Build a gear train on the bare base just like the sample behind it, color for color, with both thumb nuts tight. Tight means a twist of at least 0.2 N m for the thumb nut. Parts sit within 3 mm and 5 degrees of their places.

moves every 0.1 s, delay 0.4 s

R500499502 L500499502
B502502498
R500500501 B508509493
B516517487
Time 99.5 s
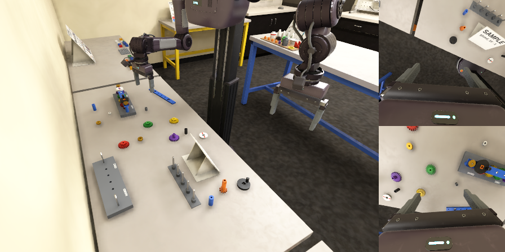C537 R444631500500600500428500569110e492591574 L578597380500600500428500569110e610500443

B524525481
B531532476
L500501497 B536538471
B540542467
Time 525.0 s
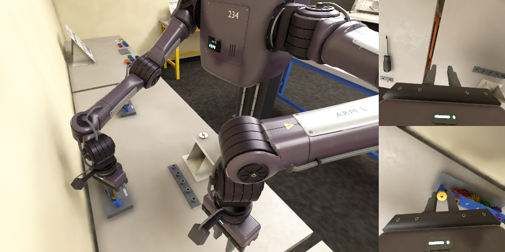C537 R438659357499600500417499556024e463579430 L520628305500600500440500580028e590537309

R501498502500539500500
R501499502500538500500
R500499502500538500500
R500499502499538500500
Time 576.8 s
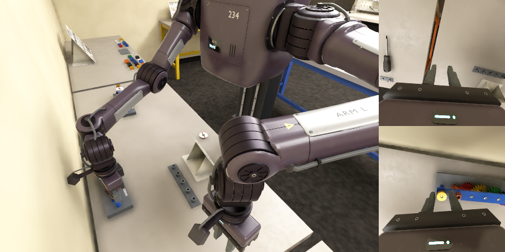C537 R438660357500600500429500571034e468585432 L520628305499600500440500580028e590537309

R500498503500462499500
R500498502499464499500
R501499502499468500500
R501498502500473500500
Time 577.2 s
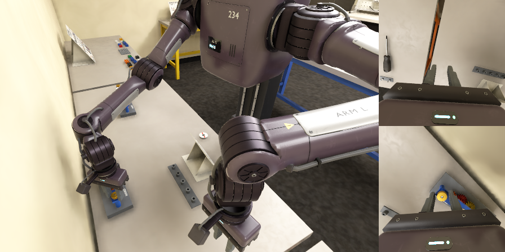C537 R438660357500600501402500520034e465580430 L520628305499600500440500580028e590537309

R501498502500479500500
R501499502500485500500
R501499502500492500500
hold
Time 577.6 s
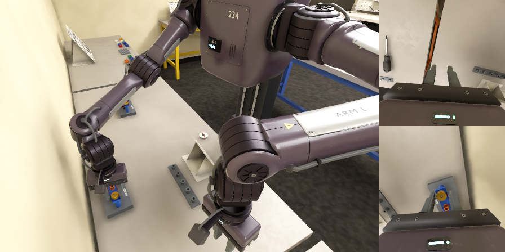C537 R438660357501600500407501463034e462576428 L520628305499600500440500580028e590537309

hold
R501499502499501500466
hold
R501499502500500500500
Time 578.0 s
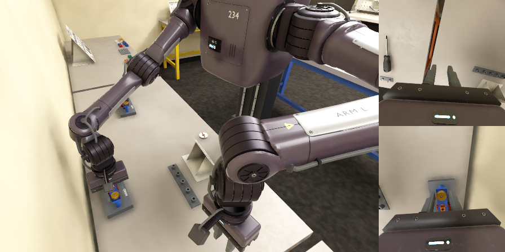C537 R438660357500600501413501450034e462575428 L520628305499600500440500580028e590537309

hold
hold
hold
hold
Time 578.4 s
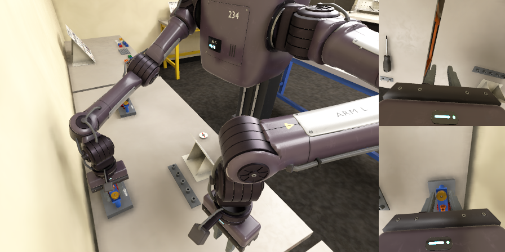C537 R438660357501600500413501451024e462576428 L520628305499600500440500580028e590537309

hold
R501498502500504500500
R501498502500509500500
R501498501500513500500
R501499501500515500500
R500499502499517500500
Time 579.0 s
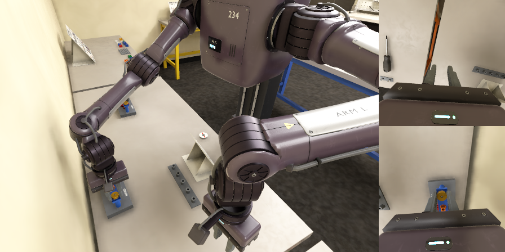C537 R438660357501600501413501451024e462575428 L520628305499600500440500580028e590537309

R500498502499517500500
R500498502500517500500
R500498502500517500500
R500498502500517500500
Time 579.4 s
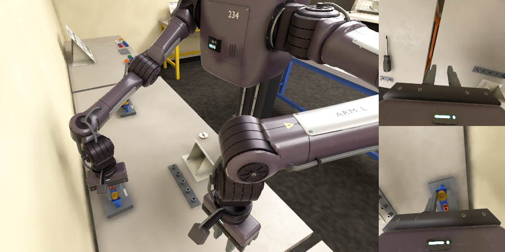C537 R438660357501600500404501474024e462577429 L520628305499600500440500580028e590537309

R500498502500517501500
R500498502500517501500
R500498501500517500500
R500498501500517500500
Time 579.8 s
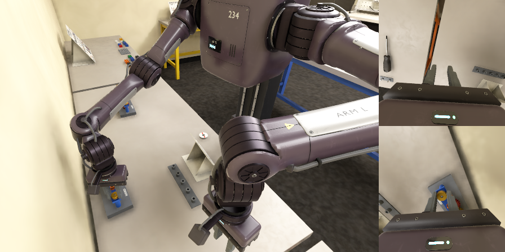C537 R438660357501600500400501500023e463578429 L520628305499600500440500580028e590537309

R500498502500517500500
R500498502500517500500
R500498502500517500500
R500498502500517501500
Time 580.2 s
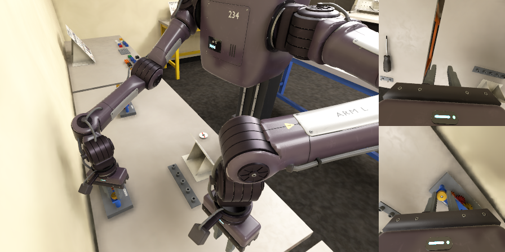C537 R438660357501600501403500526023e464580430 L520628305499600500440500580028e590537309

R500498502500517501500
R500498502500517500500
R500498502500517500500
R500498502500517501500
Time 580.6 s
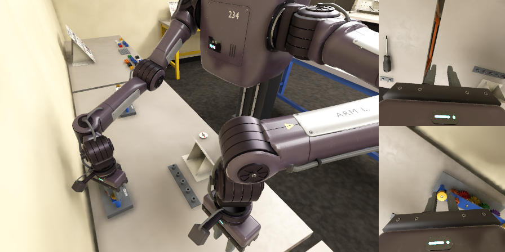C537 R438660357500600501414500551023e466582431 L520628305499600500440500580028e590537309

R500498502500517501500
R500498502500516500500
R500498502500517500500
R500498502500517501500e501499499
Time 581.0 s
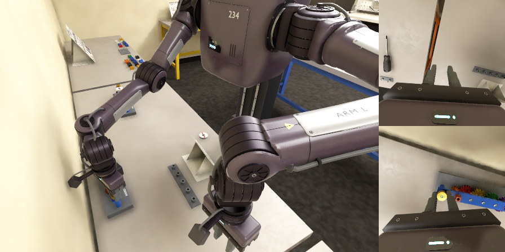C537 R438660357501600501428500569023e467583431 L520628305499600500440500580028e590537309

R500498502500517501500
R500498502500517500500
R501498502500517500500
R501498502500516500500
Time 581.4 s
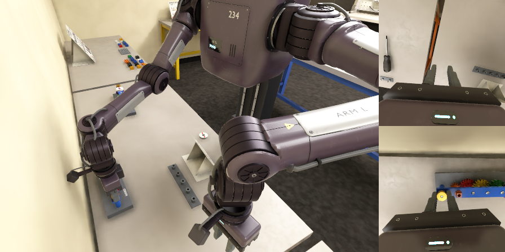C537 R438660357500600501451500587023e469586432 L520628305499600500440500580028e590537309

R501498502500516500500
R500498502500517500500
R500498502500517500500
R500498501500517500500
